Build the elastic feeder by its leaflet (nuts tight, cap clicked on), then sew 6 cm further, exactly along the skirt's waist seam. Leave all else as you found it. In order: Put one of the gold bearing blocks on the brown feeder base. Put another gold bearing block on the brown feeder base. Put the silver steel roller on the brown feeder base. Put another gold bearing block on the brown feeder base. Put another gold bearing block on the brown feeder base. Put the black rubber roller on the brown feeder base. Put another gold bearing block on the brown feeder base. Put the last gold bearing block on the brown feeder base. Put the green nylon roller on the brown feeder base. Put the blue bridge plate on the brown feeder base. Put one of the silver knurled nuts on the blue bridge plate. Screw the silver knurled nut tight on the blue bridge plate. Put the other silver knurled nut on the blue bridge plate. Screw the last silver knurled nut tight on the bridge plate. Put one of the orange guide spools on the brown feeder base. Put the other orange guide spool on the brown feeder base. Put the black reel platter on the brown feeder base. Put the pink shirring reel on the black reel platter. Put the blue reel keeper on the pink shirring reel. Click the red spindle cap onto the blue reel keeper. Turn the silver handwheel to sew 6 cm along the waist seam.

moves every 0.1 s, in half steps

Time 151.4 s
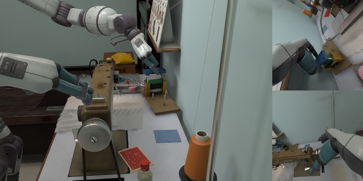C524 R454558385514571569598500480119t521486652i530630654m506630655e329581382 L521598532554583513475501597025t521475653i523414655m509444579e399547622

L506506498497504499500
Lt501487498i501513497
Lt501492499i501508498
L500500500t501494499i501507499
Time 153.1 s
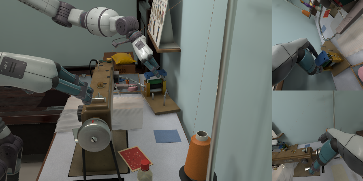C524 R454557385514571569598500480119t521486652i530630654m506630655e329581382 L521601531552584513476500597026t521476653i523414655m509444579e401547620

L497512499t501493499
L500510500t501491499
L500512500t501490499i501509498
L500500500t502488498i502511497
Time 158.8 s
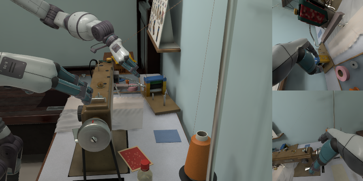C524 R454557385514571569598500480119t521486652i530630654m506630655e329581382 L495604538563576513473506596023t522473653i522412655m509446592e377552637

L422552532501498470500t500497500e401516539
L417560530501498478500i500504499e396532522
L421556528501500485500i500501500e398536511
L440552522502500493500t500499500
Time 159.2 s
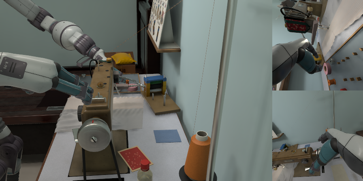C524 R454558385514571569598500480119t521486652i530630654m506630655e329581382 L479615545575565513474510596019t522470653i523416654m509446592e355557643

L465540514t500499500
L487522506
L496510501
hold
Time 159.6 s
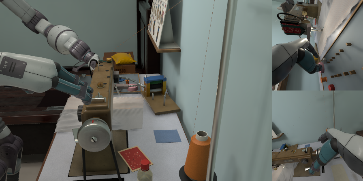C524 R454557385514571569598500480119t521486652i530630654m506630655e329581382 L474620547576564514474510596018t522469653i523415655m509446592e349559643

hold
hold
L500502500
L506516500
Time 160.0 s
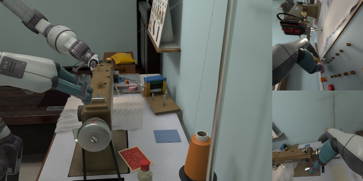C524 R454557385514571569598500480119t521486652i530630654m506630655e329581382 L474621547576564514474510596018t522469653i523415655m509446592e349559643

L508528499
L508532499
L506530500
L504518499
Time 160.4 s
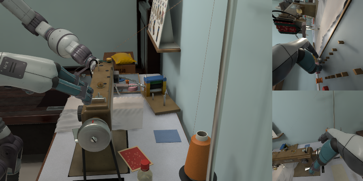C524 R454557385514571569598500480119t521486652i530630654m506630655e329581382 L476627547576564514474510596018t521469653i523415655m509446592e350562640

L500506500
L500504500
Lt502498500i500502500
Lt502495500i500506500
hold
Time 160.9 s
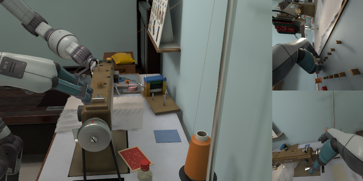C524 R454557385514571569598500480119t521486652i530630654m506630655e329581382 L476627547576564514474510596017t519468653i523416655m509446592e350562639

Lt502494500i500501499
Lt502495500i500500499
Lt502495500
Lt502494500
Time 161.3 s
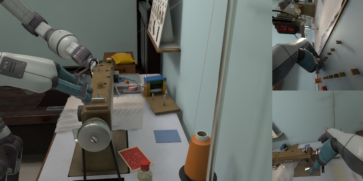C524 R454557385514571569598500480119t521486652i530630654m506630655e329581382 L476628547576564514474510596013t519464654i523415655m509446592e349562639

Lt502494500
Lt502493500i500501500
Lt502493500
Lt502493499
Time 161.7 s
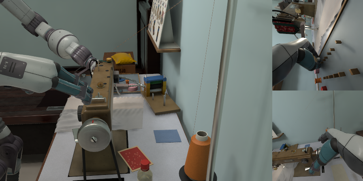C524 R454557385514571569598500480119t521486652i530630654m506630655e329581382 L476628547576564514474510596008t519459654i522415655m509446592e350562639

Lt503495498i501504499
Lt503491497i502510498m500500498
Lt503486495i502516496m500501496
L499500498t502485496i502517496
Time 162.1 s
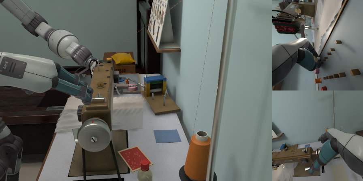C524 R454557385514571569598500480119t521486652i530630654m506630655e329581382 L476628547576564514474510596004t520456653i523416655m509446589e350562639

Lm500500496
L500496500t502490497i502513497m500500496
L500480500t502495499i501507499m500500496
L506458498i501508498m500500496
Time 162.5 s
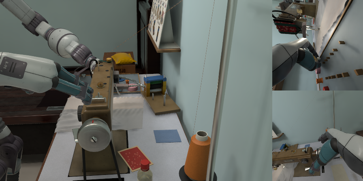C524 R454557385514571569598500480119t521486652i530630654m506630655e329581382 L476624547576564514474510596005t521457653i523417655m509447585e350562640

L527438491t500494498m500500496
L548426486m500500496
L569418479498500501500t500492498m500499497
L580418474496500501500t500493498i501506499
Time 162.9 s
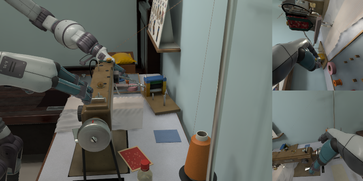C524 R454557385514571569598500480119t521486652i530630654m506630655e329581382 L487608543576564514474511596006t520458653i523417655m509446580e361555642

L591426468496500501500t500492498i501507499m500498499
L598440465496500501500t500490497i501509498
L605458467496500499500t501489497i502511497m500499499
L609476472t501488497i502513497
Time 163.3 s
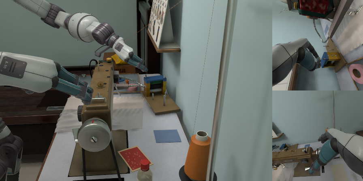C524 R454557385514571569598500480119t521486652i530630654m506630655e329581382 L510597536576564512473513595006t520457653i523418655m509444579e380551635

L611498478498500501500t501486496i502514497
L604512484t502485495i502515496
L577518489
L544516494
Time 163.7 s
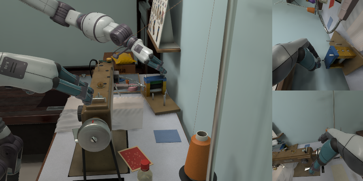C524 R454558385514571569598500480119t521486652i530630654m506630655e329581382 L529599532575565512473514595006t520457653i523418655m509444579e397547624

L518510496
hold
Lt501488497i502513497
Lt501492498i501508498
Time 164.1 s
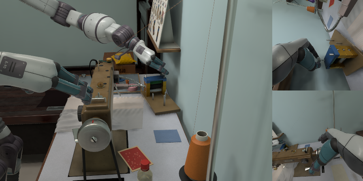C524 R454557385514571569598500480119t521486652i530630654m506630655e329581382 L530600532575565512473514595006t520457653i523418655m509444579e398547622

L500502500t501494499i501506499
L501504502502502499500
L501506502504502501500t501493498
L501508502504500501500i501507498
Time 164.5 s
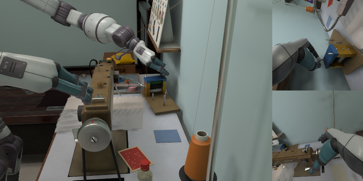C524 R454557385514571569598500480119t521486652i530630654m506630655e329581382 L531601532575564512474512596007t520458653i523417655m509444579e399546623

L500510500
L498512501
L500508500
L500508500
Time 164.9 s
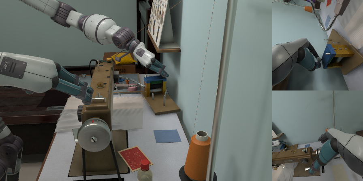C524 R454557385514571569598500480119t521486652i530630654m506630655e329581382 L531603532575564513474511596007t520458653i523417654m509444579e399547622

L500508500
L500506500
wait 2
L500502500t501495499i501505499
Lt500498500i500502500
L500502500t500501500i500499500
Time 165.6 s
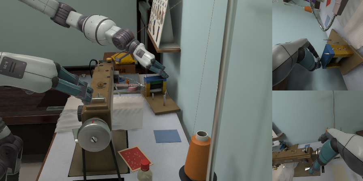C524 R454557385514571569598500480119t521486652i530630654m506630655e329581382 L530604532575564513474511596008t519459653i523417655m509444579e398548621

hold
Lt501501500i500499500
Lt501501500
Lt501503500i500498500
hold
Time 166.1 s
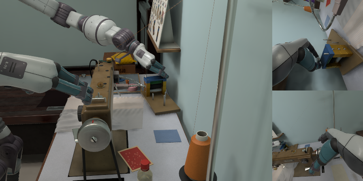C524 R454557385514571569598500480119t521486652i530630654m506630655e329581382 L530604532575564513474511596011t520461653i523415655m509444579e398548621

Lt500503500m500501503
Lt501505500m500502508
L504500501m500502509
L521498499504500499500i499501500m500500508
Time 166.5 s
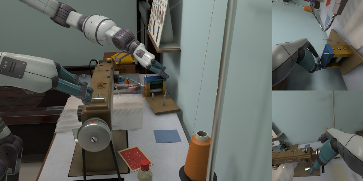C524 R454557385514571569598500480119t521486652i530630654m506630655e329581382 L531604532575564513474511596015t520465653i523414655m509446586e399548621

L533498504506500500500t501502500i500502500
L521500520i500503500m500500503
L499502530503500501500m499500503
L474502517i500501500
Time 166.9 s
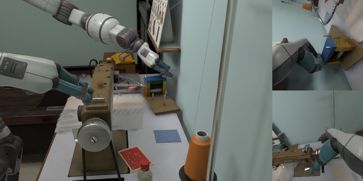C524 R454558385514571569598500480119t521486652i530630654m506630655e329581382 L535604536575564515474508596016t521467653i523416655m509446591e401544621

L458498493
L447498486
L447498486i501509499
L475498464i501511499
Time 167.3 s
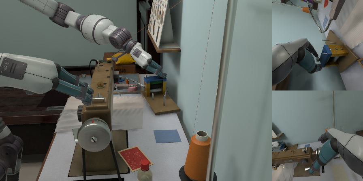C524 R454558384514571569598500480119t521486652i530630654m506630655e329581382 L525604534575564515474508596018t521467653i522411656m508446592e395549624

L509500438i501510498
L534502457i500501500
L545504496i500498500
L553500514
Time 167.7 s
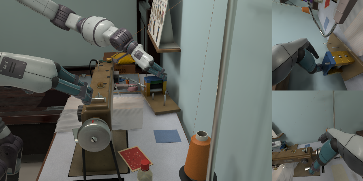C524 R454557385514571569598500480119t521486652i530630654m506630655e330581382 L529603527575564516473507596020t524472654i523418655m508446592e399551618

L558504515t497494499
L533504535t497491499
L494504559t498492499
L464500539t500498500
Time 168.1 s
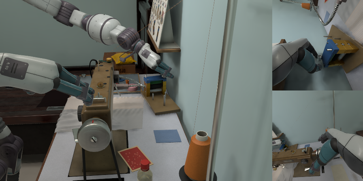C524 R455558384514571569598500480119t521486652i530630654m506630655e330581382 L536604534575564516473508596014t521466653i523417655m508446593e402545620

L452498501t500501500
L448500488t501502500i500502500
L448502488i501507499
L475500464i501509499
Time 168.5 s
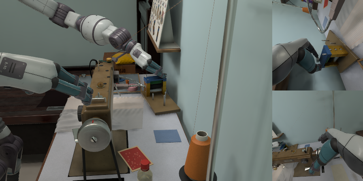C524 R454558384514571569598500480119t521486652i530630654m506630655e329581382 L525604533575564515474508596018t521467653i523413655m508446592e395549624

L508500441i500507499
L533500460i500501500
L544500498i500499500
L551500515i500498500
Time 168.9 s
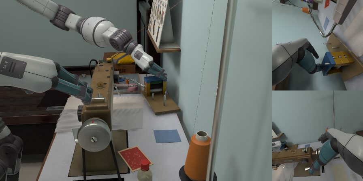C524 R454557385514571569598500480119t521486652i530630654m506630655e330581382 L529603526575564516473508596017t524470653i523418655m508446592e399551618

L559504518t497497500
L537506542t495493500
L501502561t497492499
L466500539t500498500
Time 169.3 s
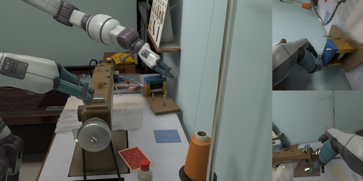C524 R455558385514571569598500480119t521486652i530630654m506630655e330581382 L536604535575564516473508596015t520467653i523417655m508446593e402545621

L449496498
L444498485t501501500
L448502483i501509499
L477502463i501510499
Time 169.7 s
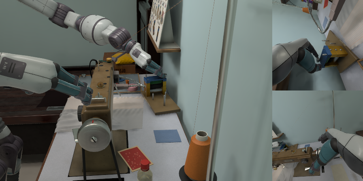C524 R454558384514571569598500480119t521486652i530630654m506630655e329581382 L525604533575564515474508596017t521467653i523414655m508446592e395550624

L510500442
L534500461i499500500
L544500500
L551500515i500498500
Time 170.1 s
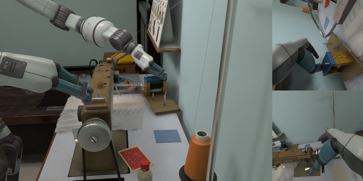C524 R454557385514571569598500480119t521486652i530630654m506630655e330581382 L529603527575564516473508596019t524471654i523418655m508446592e399551618

L559504518i500499500
L533506537t496491499
L495504561t498492499
L463500540t500498500
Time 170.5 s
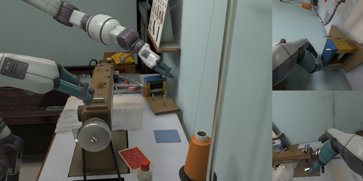C524 R455558384514571569598500480119t521486652i530630654m506630655e330581382 L535605535575564516474508596014t520466653i523417655m508446593e402545621

L450496502t501501500
L446500489
L447502486i501510498
L477500463i501512498
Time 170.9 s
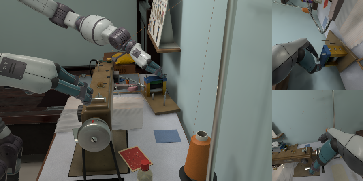C524 R454558384514571569598500480119t521486652i530630654m506630655e329581382 L525604534575564515474508596017t521467653i522413655m508446592e394550624

L512500439
L535502459i500501500
L546504498i500498500
L553502514
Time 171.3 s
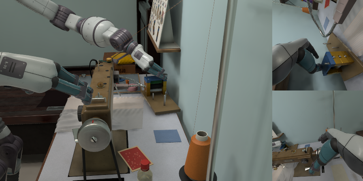C524 R454557385514571569598500480119t521486652i530630654m506630655e330581382 L529603526575564516473508596016t524468653i523418654m508446592e399551617

L559506514t497499500
L539510523t496498500
L513510532t495495500
L499504523
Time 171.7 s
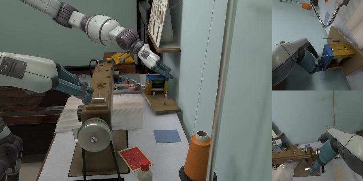C524 R454558385514571569598500480119t521486652i530630654m506630655e329581382 L536605531575564516473508596016t521468653i523417654m508446593e403547617

Lt500498500
Lt501501500
hold
L500502500t501501500
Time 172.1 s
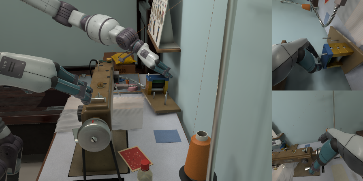C524 R454557385514571569598500480119t521486652i530630654m506630655e329581382 L535604532575564515474508596015t521467653i523417654m508446593e402547618

L493502498497500499500
L486500496496500499500
L489498497
hold
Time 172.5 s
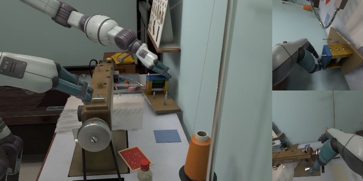C524 R454557385514571569598500480119t521486652i530630654m506630655e329581382 L533604532576564514474510596015t520467653i523417654m508446593e401548619

hold
L500502500t501498500
Lt501495500i500503501
hold
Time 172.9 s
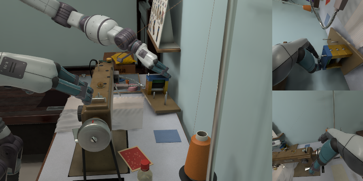C524 R454557385514571569598500480119t521486652i530630654m506630655e329581382 L533604532575564514474510596013t520465653i523417655m508446593e400548620

L500502500t501496500i500504500
Lt501496500i501506500
Lt501501500i501506500
Lt501491497i501510497m500500499
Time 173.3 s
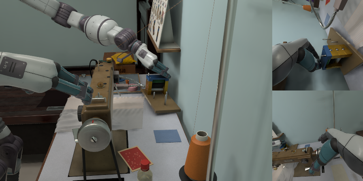C524 R454557385514571569598500480119t521486652i530630654m506630655e329581382 L533604532575564514474510596009t521462654i524421656m508446593e400548619

Lt502480494i503519493m501500496
Lt503472490i504526489
L499500496m500500496
L499500492t504473490i505526490m500500496
